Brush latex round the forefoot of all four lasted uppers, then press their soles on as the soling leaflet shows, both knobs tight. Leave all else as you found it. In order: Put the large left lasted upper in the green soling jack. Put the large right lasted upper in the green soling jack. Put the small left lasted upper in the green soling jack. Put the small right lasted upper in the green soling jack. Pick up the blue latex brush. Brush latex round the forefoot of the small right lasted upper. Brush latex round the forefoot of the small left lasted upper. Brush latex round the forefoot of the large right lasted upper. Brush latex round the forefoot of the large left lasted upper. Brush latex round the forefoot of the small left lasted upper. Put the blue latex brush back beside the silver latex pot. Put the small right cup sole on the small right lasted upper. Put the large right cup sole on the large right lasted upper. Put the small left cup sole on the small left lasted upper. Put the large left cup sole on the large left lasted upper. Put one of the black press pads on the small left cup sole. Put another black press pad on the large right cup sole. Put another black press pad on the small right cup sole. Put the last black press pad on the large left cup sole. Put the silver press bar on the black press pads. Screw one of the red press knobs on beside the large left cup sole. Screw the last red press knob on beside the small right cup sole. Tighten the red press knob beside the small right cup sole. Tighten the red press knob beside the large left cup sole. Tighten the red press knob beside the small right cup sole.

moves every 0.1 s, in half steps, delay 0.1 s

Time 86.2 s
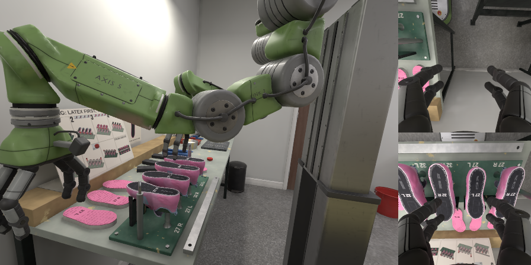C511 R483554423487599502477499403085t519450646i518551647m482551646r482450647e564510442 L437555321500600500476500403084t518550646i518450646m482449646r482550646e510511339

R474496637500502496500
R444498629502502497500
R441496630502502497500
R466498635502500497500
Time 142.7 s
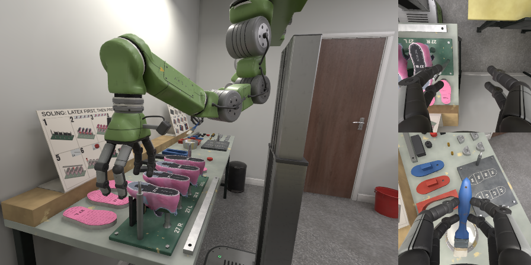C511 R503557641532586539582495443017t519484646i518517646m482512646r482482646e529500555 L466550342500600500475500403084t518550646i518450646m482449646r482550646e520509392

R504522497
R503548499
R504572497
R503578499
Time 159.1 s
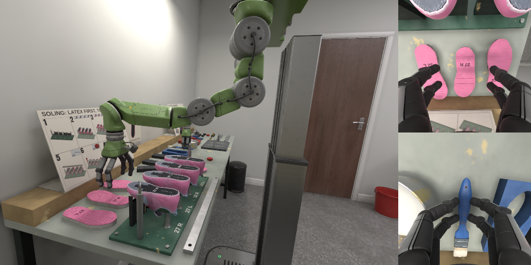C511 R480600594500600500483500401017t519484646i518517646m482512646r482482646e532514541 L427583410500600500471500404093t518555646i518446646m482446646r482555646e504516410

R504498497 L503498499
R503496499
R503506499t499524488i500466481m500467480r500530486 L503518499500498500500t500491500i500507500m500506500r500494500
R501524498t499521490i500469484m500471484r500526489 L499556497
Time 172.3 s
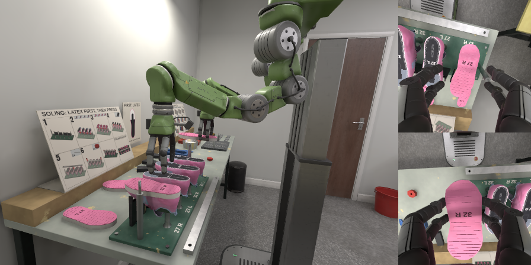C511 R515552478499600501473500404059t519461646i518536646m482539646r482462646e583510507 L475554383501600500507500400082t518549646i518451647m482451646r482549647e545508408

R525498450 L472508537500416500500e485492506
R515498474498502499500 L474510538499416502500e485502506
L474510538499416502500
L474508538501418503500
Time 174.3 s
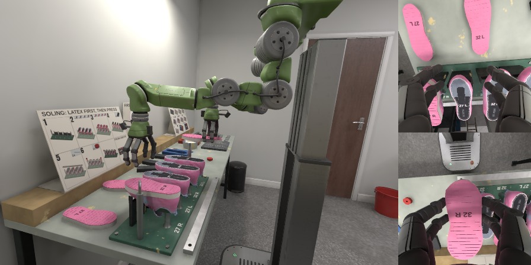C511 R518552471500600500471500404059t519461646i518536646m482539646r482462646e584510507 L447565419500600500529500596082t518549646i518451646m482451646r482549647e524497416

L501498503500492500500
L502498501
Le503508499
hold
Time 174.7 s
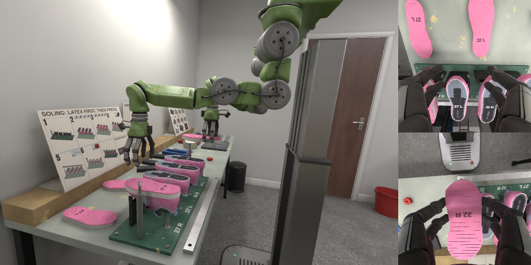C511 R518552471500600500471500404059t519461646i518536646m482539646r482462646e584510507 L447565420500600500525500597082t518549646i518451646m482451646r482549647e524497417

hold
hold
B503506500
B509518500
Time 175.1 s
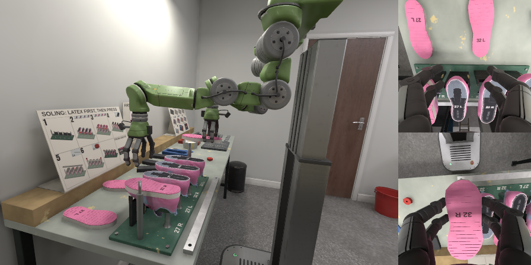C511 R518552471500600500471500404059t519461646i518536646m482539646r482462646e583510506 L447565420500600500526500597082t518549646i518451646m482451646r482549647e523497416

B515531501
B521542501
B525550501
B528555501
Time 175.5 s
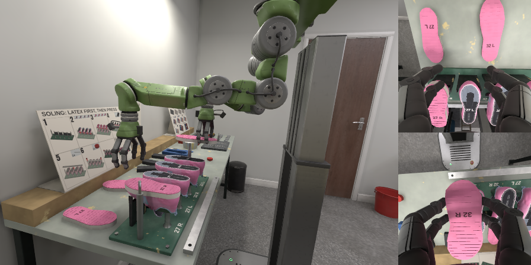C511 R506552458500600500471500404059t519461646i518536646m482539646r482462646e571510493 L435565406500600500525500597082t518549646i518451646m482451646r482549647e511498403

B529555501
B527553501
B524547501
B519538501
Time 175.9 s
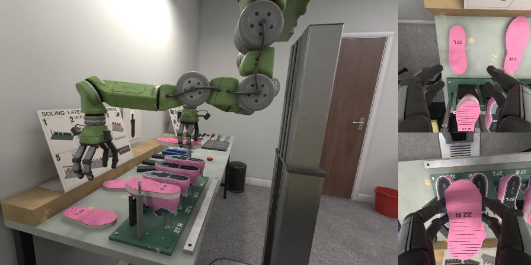C511 R489552438500600500472500404059t519461646i518536646m482539646r482462646e555510475 L418566387501600500525500597082t518549646i518451646m482451646r482549647e496497384

B514526500
B507513500
hold
hold
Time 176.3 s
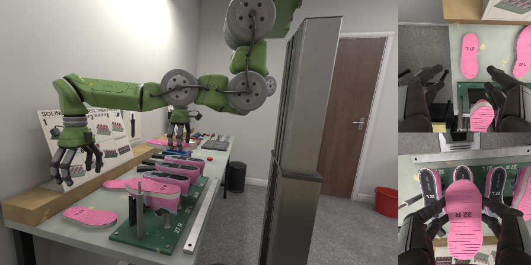C511 R484552432500600500472500404059t519461646i518536646m482539646r482462646e550510469 L413566380501600500525500597082t518549646i518451646m482451646r482549647e491497378

hold
hold
hold
hold
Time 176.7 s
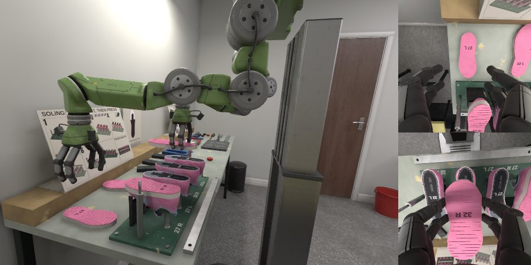C511 R485552433500600500472500404059t519461646i518536646m482539646r482462646e550510469 L414565382500600500525500597082t518549646i518451646m482451646r482549647e490497378

hold
hold
hold
hold
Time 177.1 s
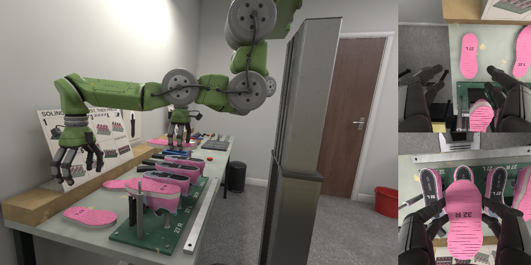C511 R484552433500600500472500404059t519461646i518536646m482539646r482462646e550510469 L413565381500600500525500597082t518549646i518451646m482451646r482549647e491497378

R503520502
R502544501
R502562501
R500562500
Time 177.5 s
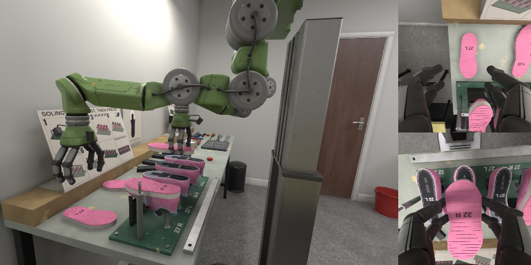C511 R484560433500600500472500404059t519461646i518536646m482539646r482462646e550514469 L414565381500600500525500597082t518549646i518451646m482451646r482549647e490497378

R503554499
R504536500
R505520503
hold
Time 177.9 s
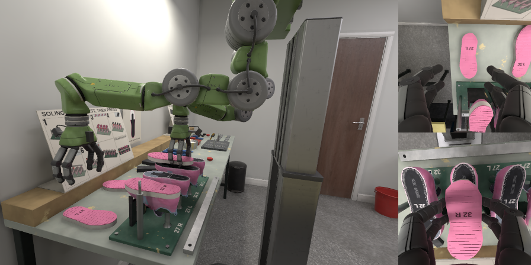C511 R485569433500600500472500404059t519461646i518536646m482539646r482462646e551517470 L414565381500600500525500597082t518549646i518451646m482451646r482549647e490497378

hold
hold
hold
hold
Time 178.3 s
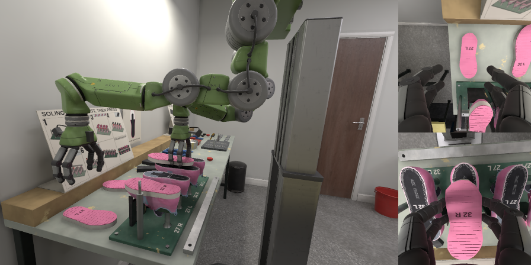C511 R485569433500600500472500404059t519461646i518536646m482539646r482462646e551518470 L413565381500600500525500597082t518549646i518451646m482451646r482549647e490497378

R501498498
hold
R500498500
hold
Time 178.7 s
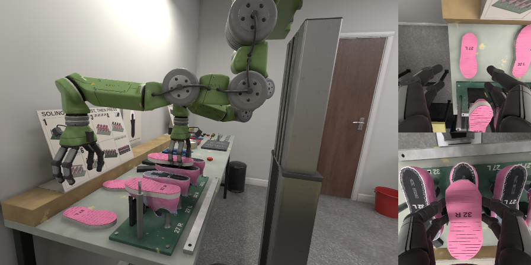C511 R484569433500600500472500404059t519461646i518536646m482539646r482462646e551518470 L414565381500600500525500597082t518549646i518451646m482451646r482549647e490497378

hold
R528504491
R551510483500502500500
R549522486
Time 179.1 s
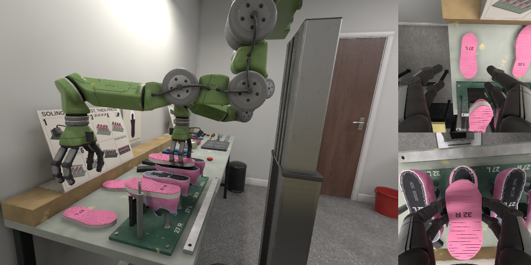C511 R489570431500600500471500404059t519461646i518536646m482539646r482462646e554518471 L413565381501600500525500597082t518549646i518451646m482451646r482549647e490497378

R526530494500502500500
R510524499
hold
hold
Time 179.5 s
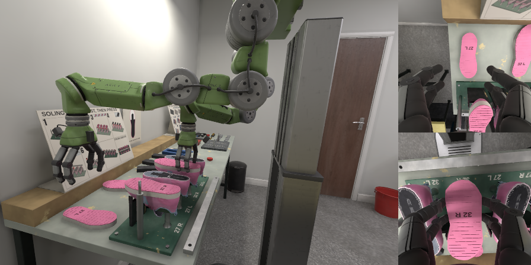C511 R492574430500600500471500404059t519461646i518536646m482539646r482462646e556519472 L414565381500600500525500597082t518549646i518451646m482451646r482549647e490497378

hold
R502502501t500511498i500484497m500485498r500516497 L491514509t500502500i500498500m500498500r500502500
Rt500504500i500495500m500495500r500505500 L479528518t500505500i500494500m500494500r500505500
Rt500499500i500501500m500501500r500499500 L468538525t500505500i500495500
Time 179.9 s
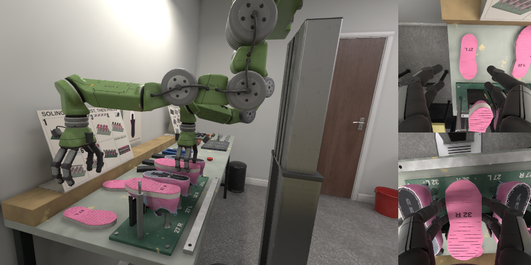C511 R492574430500600500470500404059t519461646i518537646m482539647r482462646e556519472 L411568383501600500525500597086t518551646i518449647m482449646r482551647e488498379

R502502501i500501500m500501500r500499500 L467540527
Rt500498500i500501500m500502500r500498500 L471534523501500503500
R502496501t500498500i500502500m500502500r500498500 L482524515
R496468503t500494500i500507500m500505500r500494500 L492510510
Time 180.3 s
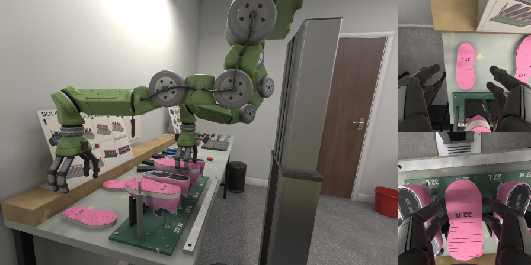C511 R492574430500600500471500404064t519459647i518539647m482542647r482459646e556519472 L405575387501600500525500597092t518554646i518446647m482446646r482554647e481499381

R484442505500498500500t500490500i500513500m500510500r500490500
R440452510500496500500t500486500i500517500m500515500r500485500 L502498501
R392478518500494500500t500483500i500518500m500517500r500483500
R362494522500492500500t500486500i500517500m500517500r500483500
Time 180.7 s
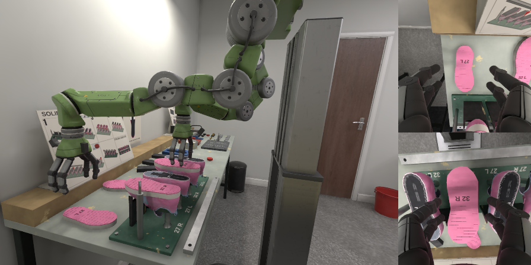C511 R480566432500600500473500404096t519444647i518556647m482556647r482444647e547516468 L405576388500600500525500597092t518554646i518446647m482445646r482554647e481499381

R355498522500492500500t500489500m500511500
R354500524501492503500
R358504524501490503500
R375522522500492504500t499500500
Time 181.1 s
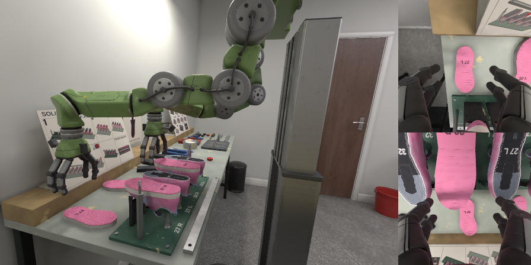C511 R450567437502600500479501402118t519433647i518567647m482567647r482433647e522513461 L404576388500600500525500597092t518554646i518446647m482445646r482554647e481499381

R396540518500494504500
R423546515500494504500t500501500
R447536509
R474520506
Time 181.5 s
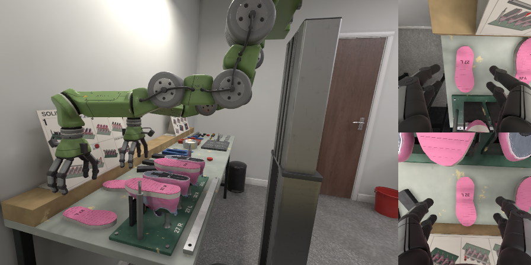C511 R433575439502600500483500401118t518433647i518567647m482567647r482433647e507510459 L404576388500600500525500597092t518554646i518446647m482445646r482554647e481500381

hold
hold
hold
hold
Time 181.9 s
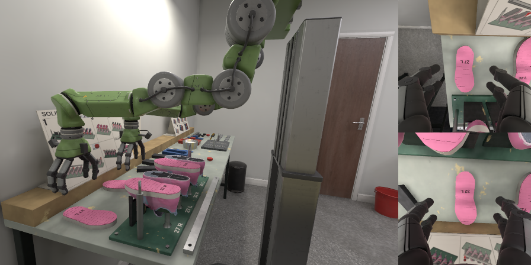C511 R432576440500600500483500401118t519433647i518567647m482567647r482433647e506511459 L405576388500600500525500597092t518554646i518446647m482445646r482554647e481499381

L502498501
R502500501
hold
L502498501
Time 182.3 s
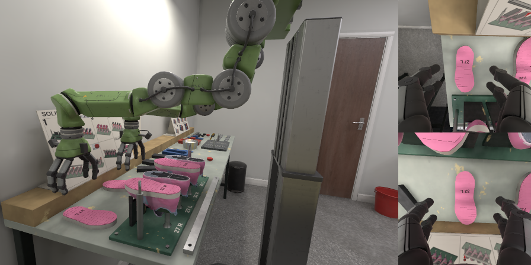C511 R431576439500600500483500401118t519433647i518567647m482567647r482433647e507511459 L404576388500600500525500597092t518554646i518446647m482445646r482554647e481499381

hold
hold
R504526505 L504524500
R503548506 L502546501
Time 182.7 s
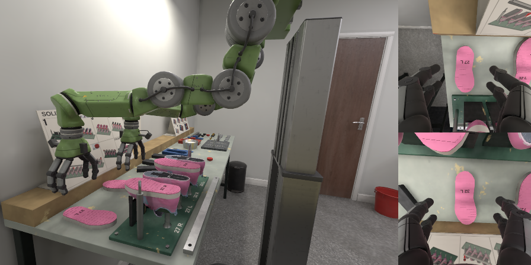C511 R432577440500600500483500402118t519433647i518567647m482567647r482433647e507511459 L404578387500600500525500597092t518554646i518446647m482445646r482554647e480500381

R503540506 L502538501
L502510501
R503500502
hold
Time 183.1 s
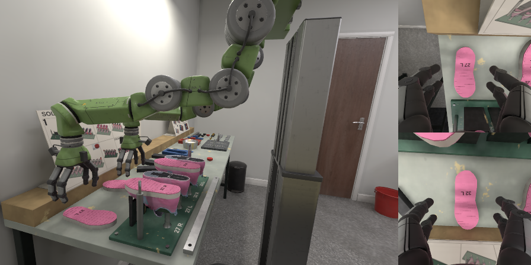C511 R431583440500600500483500402118t519433647i518567647m482567647r482433647e506513459 L404583387500600500525500597092t518554646i518446647m482445646r482554647e480502381

L503498502
hold
R502516501t500505500i500496500m500496500r500505500 L502520501t500491500i500505500m500506500r500496500
R501546503 L502554501
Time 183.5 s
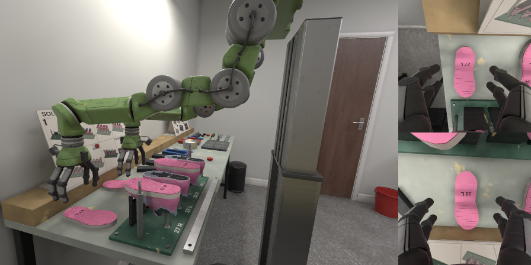C511 R432584440500600500483500402115t519435647i518566647m482566647r482434647e506513459 L404584387500600500525500597090t518553647i518447647m482446646r482553647e479502381

R503566504i500496500m500496500 L503580502t500493500i500505500r500496500
R501564503t500502500i500496500m500496500r500504500 L502584501t500499500i500505500m500506500r500496500
R504554500i500496500m500496500r500504500 L502572501t500501500i500505500m500506500r500496500
R510546499t500502500i500496500m500496500r500504500 L503554499i500505500r500496500
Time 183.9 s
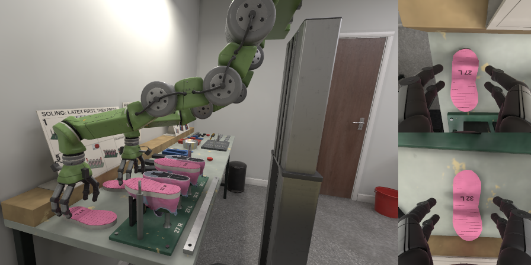C511 R432597440501600500483500402105t519439647i518560647m482561647r482440647e504515459 L404601387501600500525500597077t518547647i518453646m482454646r482548647e475507382

R512540500t500503500i500496500m500496500r500504500 L504530500t500499500i500505500m500505500r500495500
R511536501t500503500i500496500m500496500r500505500 L504510500t500497500i500505500m500505500r500495500
R509526500t500503500i500496500m500496500r500505500 L503500502i500505500m500505500r500495500
Rt500503500i500496500m500496500r500505500 Lt500496500i500505500m500505500r500495500
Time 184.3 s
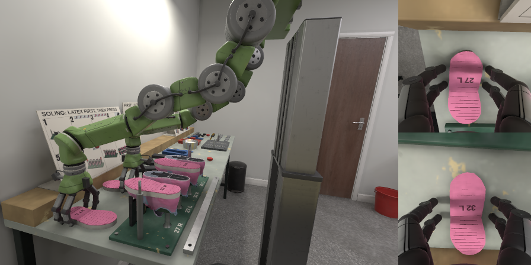C511 R433604440500600500483500402097t519443647i518556647m482556647r482446647e504516459 L405605387500600500525500597070t518545647i518459646m482460646r482543647e474508382

Rt500503500i500496500m500496500r500505500 Lt500495500i500505500m500505500r500495500
Rt500503500i500496500m500496500r500505500 Lt500495500i500505500m500505500r500495500
Rt500503500i500496500m500496500r500505500 Lt500495500i500505500m500501500r500495500
Rt500504500i500496500m500496500r500505500 Lt500495500i500505500m500499500r500495500
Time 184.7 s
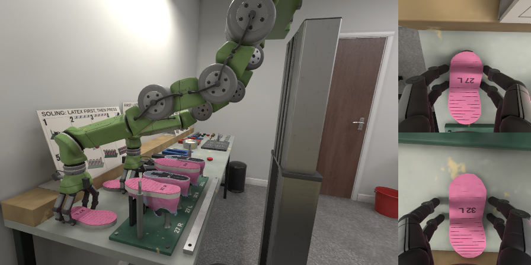C511 R433605440500600500483500401089t519446647i518551647m482552647r482451647e504516459 L404605387500600500525500597059t518539647i518464647m482463646r482538647e474508382

Rt500504500i500495500m500496500r500505500 Lt500501500i500505500r500500499
Rt500504500i500495500m500496500r500505500 Lt500499500i500502500m500502500r500498500
Rt500504500i500495500m500496500r500505500 Lt500494499i500509498m500511498r500491498
Rt500504500i500495500m500496500r500505500 Lt500487498i500516497m500518497r500482497
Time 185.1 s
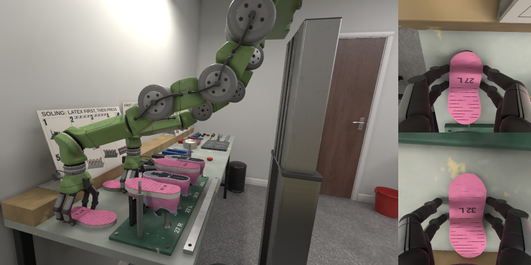C511 R433605440500600500483500402079t519451647i518546647m482547647r482457647e504517459 L404605387500600500525500597056t518538647i518466647m482463646r482537647e474508382

Rt500504500i500495500m500495500r500505500 Lt500484497i500521495m500522496r500478495
Rt500503500i500495500m500495500r500505500 Lm500521496
Rt500504500i500495500m500495500r500505500
Rt500504500i500501500m500501500r500501500
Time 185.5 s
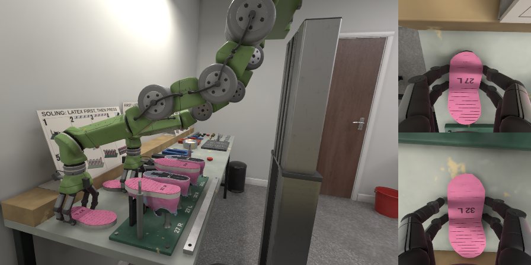C511 R433605440500600500483500402070t519456647i518542647m482543647r482461647e504517459 L404605387500600500525500597053t518537646i518467646m482464646r482536646e474508382

Rt500505500i500501500m500501500r500500499
Rt500505500r500500499
Rt500505500r500501500
R502498501t500505500r500500501
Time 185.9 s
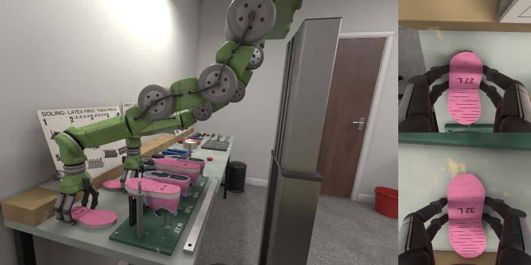C511 R433605440500600500483500402065t519462647i518543647m482544647r482460646e504517459 L404605387500600500525500597053t518537646i518467646m482464646r482536646e474508382

Rt500505500
Rt500501500i500499500m500499500r500501500
Rt500505499i500490499m500490499r500509499
Rt500511498i500482498m500482498r500517497
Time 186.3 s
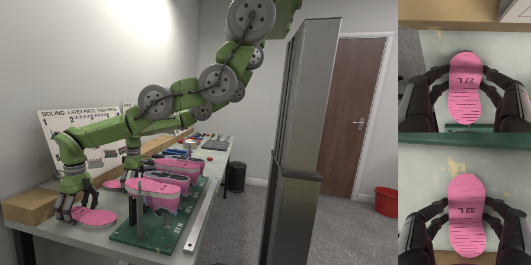C511 R433605440500600500483500401062t519464647i518542647m482544647r482461647e504516459 L404605387500600500525500597053t518537646i518467646m482464646r482536646e474508382

Rt500515497i500478497m500477497r500522496
R501488503m500479497 L502480501e504502500
R498468503e497496501 L502450501e519504499
R494448503e499498502 L503414502e526492498
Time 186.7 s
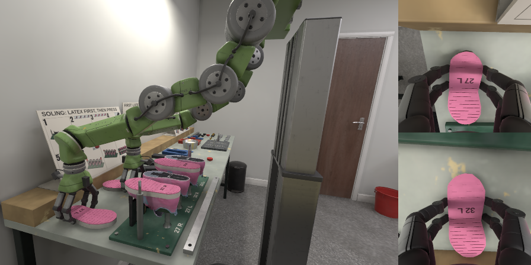C511 R433603440501600500483500401059t519465647i518541647m482542647r482462647e504516459 L404601387500600500525500597053t518537646i518467646m482464646r482536646e476509381

R492434502 L505386503
R495414504 L505368503498502499500
R502392508 L505362503499504497500
R514378517501502503500 L514380508499522497500
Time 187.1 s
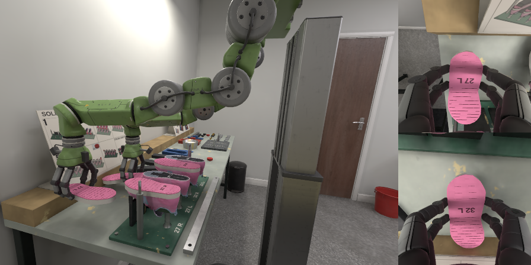C511 R433587441501600500483500401059t519465647i518541647m482542647r482462647e507515460 L405576388499600500526500596053t518537646i518467646m482464646r482536646e482502381

R525372525499504502500 L529418518499548497500
R548384541499506502500 L544458527499570497500
R575408558500506500500 L549480527499578497500
R594434573501506498500 L551492528499580497500
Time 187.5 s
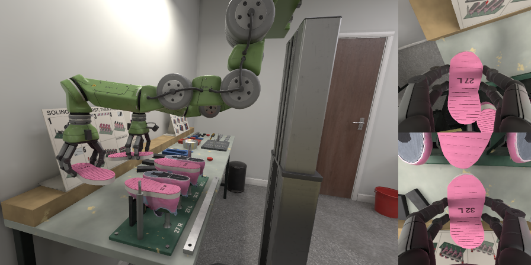C511 R442564449499600499480499402059t519465647i518541647m482542647r482463647e518513464 L412565392499600500564501577053t518537646i518467646m482464646r482536646e489501382

R601450581501508498500 L549496527501578498500
R599460580502508497500 L548500529501578498500
R590464573502508497500 L546500528498578499500
R574472560 L546500528498578499500
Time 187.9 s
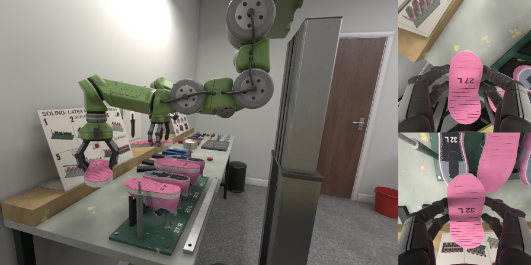C511 R461555464499600500475499403059t519465647i518541647m482542647r482463647e536513471 L421564398499600499595501531053t518537646i518467646m482464646r482536646e498504383

R557480545501504498500 L547500526501578498500
R536486527 L545498525501578498500
R517492511501502498500 L545498525499578497500
L546498528499578497500
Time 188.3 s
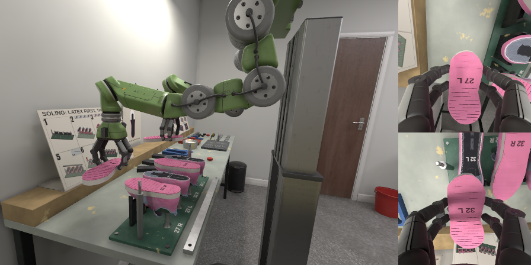C511 R469552471499600500473499404059t519465647i518541647m482542647r482463647e543512472 L431564403500600500597500476053t518537646i518467646m482464646r482536646e505507384

L547498526501578498500
R503498499501500498500 L544500527500578500500
L544500527500578500500
R504498500500500500500 L544498527500578500500
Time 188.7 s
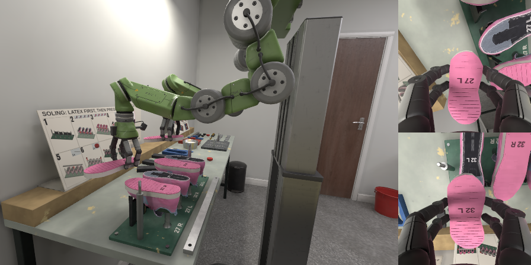C511 R469552471500600500473500404059t519465647i518541647m482542647r482463647e543511472 L439564409499600500569500428053t518537646i518467646m482464646r482536646e512510383

L546498528499578497500
Re503492499 L547498526499578497500e524520497
L548498525501578498500e527520497
L546500524500574500500
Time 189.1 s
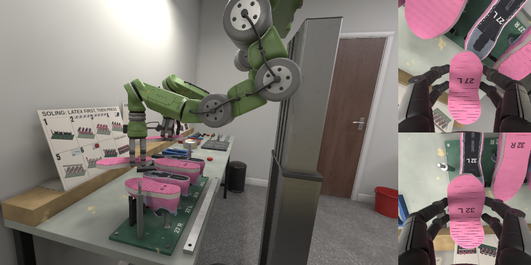C511 R469552471500600500473500404059t519465647i518541647m482542647r482463647e543510472 L449564414500600500520500402053t518537646i518467646m482464646r482536646e518513383

L545498523500570500500
L536498518498558499500
L527498513501542498500
L517498510501526498500
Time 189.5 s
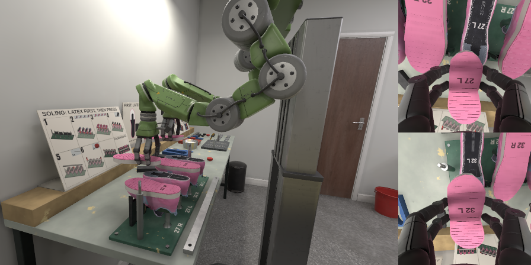C511 R469552471500600500473500404059t519465647i518541647m482542647r482463647e543510472 L456564418500600500478500402053t518537646i518467646m482464646r482536646e523515382

hold
hold
hold
hold
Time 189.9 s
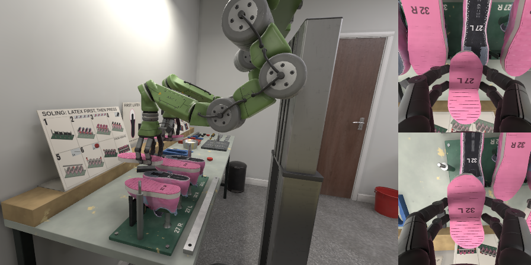C511 R469552471500600500473500404059t519465647i518541647m482542647r482463647e543510472 L457564419500600500473500404053t518537646i518467646m482464646r482536646e523515382

hold
L501500498
hold
hold
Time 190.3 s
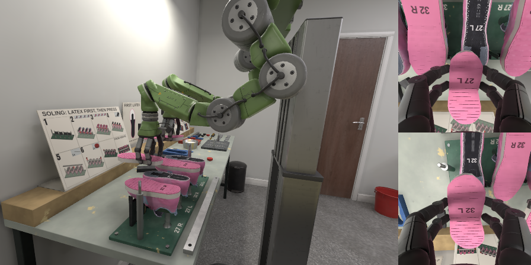C511 R469552471500600500473500404059t519465647i518541647m482542647r482463647e543510472 L457564419500600500473500404053t518537646i518467646m482464646r482536646e523515382

L503498499
hold
B499500500
B491502500
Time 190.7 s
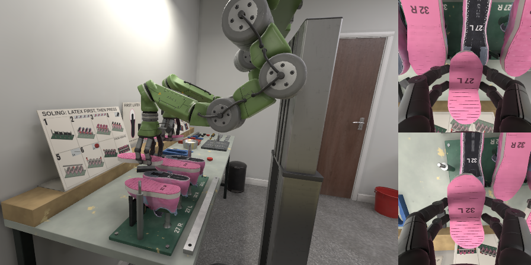C511 R469552471500600500473500404059t519465647i518541647m482542647r482463647e543510472 L457564419500600500473500404053t518537646i518467646m482464646r482536646e523515382

B476506500
B461510500
B453512501
B455511501
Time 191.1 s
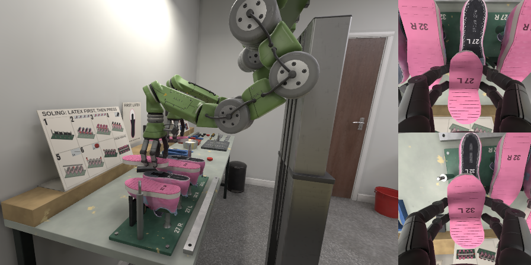C511 R480553465500600500473500404059t519465647i518541647m482542647r482463647e556510466 L468564413501600500473500404053t518537646i518467646m482464646r482536646e536515375

B466508500
B483504500
hold
hold
